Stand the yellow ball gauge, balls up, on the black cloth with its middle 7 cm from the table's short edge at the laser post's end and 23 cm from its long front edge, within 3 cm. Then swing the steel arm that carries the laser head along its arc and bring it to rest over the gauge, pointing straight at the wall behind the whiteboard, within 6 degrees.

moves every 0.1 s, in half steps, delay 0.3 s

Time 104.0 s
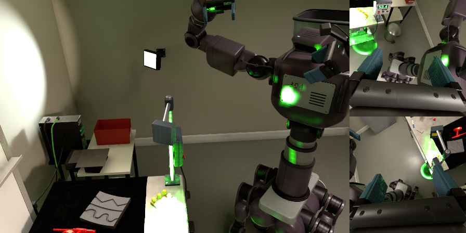C529 R541542514493563423403513519094e525577605 L601568443447561559551467579094e663610378

hold
R500504498 L500504498
R497514497e492516492 L497516497e510506491
R495528495502500500500e483534482 L497530497502500500500e513514484
R494542493501500498500e475548473 L495540495e507524478
R494550491e470558470 L494548493501500498500e502532477
R495556495502500500500e465566467 L497558497e502542477
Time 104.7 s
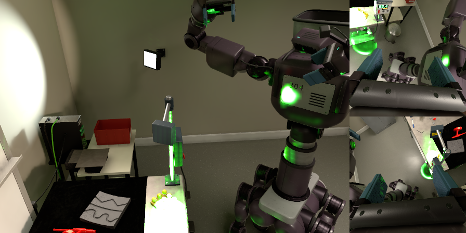C529 R541544514493563423403513519094e524579604 L601571443447561559551466579094e664611377

R497550497502500500500e469558466 L498552499e499540478
R499540496e474550471 L498540499e490532478
R497538497e474546471 L498536499502500500500e486530477
R498540499e474548469 L500540498e485534475
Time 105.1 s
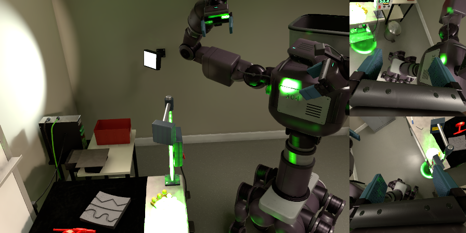C529 R540555512494564424403514519094e518591598 L600583442448561560550465579094e665618372

R500544498e471550466 L499544496e483536473
R500546498501500498500e470552464 L500546498e483536473
R500542500e471548466 L500544500e481532474
R500540500e473544467 L500540502e479530472
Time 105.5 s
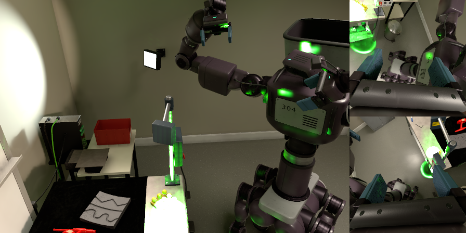C529 R539564512494564424403514520094e512602591 L600591441448560560550464579094e663626367

R502540500e473544466 L500538502e477528473
R502540501e473542467 L500538502e477526473
R503538503e476540469 L503538503e477524473
R505538505499500502500e476540469 L505536505498502500500e475522473
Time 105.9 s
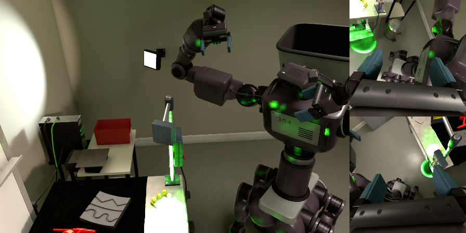C529 R539575512494565424403515520094e504615582 L600602441448560560550464579094e657634360

R506534507e478534470 L505532505e475516475
R508524508499498502500e485524475 L506522507499500502500e474506478
R509510510498498500500e492512485 L506510509e486496487
R508500508498500500500 L506500507499500502500e499492496
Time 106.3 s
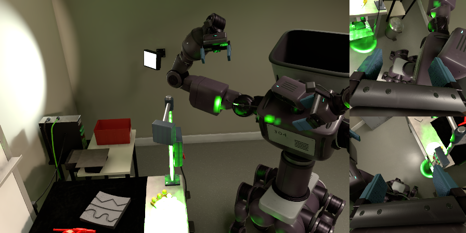C529 R540582512494564423403514520094e500622577 L600609442448561560550465579094e654638355

Le506494500
hold
hold
hold
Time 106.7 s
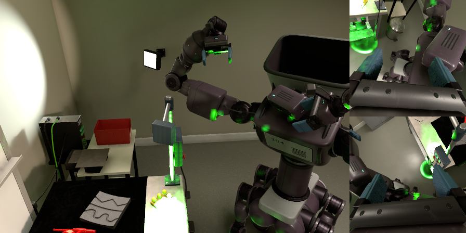C529 R542584515493563422403513519094e498625573 L602610443447561559551467580094e650637352

R486498493501498498500
R469496485503498495500
R442498467505496488500
R424496459507494486500
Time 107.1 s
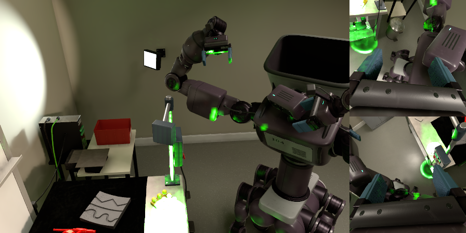C529 R541584514493563423403513519094e498625573 L601611443447561559551467580094e651638352

R413494458509492485500
R405496458509492485500
R398500455507490486500
R395504458505488488500
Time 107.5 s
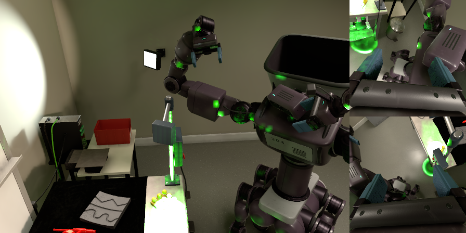C529 R528583507502567425404521516094e497627572 L601611443447561559551467580094e651638352

R394508464504488493500
R396512470503488495500
R396522472500486500500
R395530475499482502500
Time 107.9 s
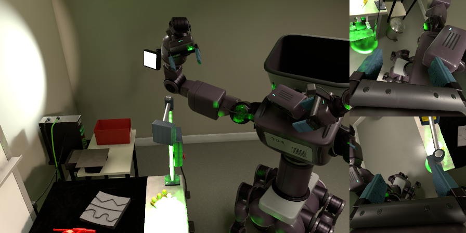C529 R506583498515570430405530509094e497627572 L601611443447561559551467580094e651638352

R398540478497480505500
R403548483496480509500
R409562483495478512500
R416574484493476514500
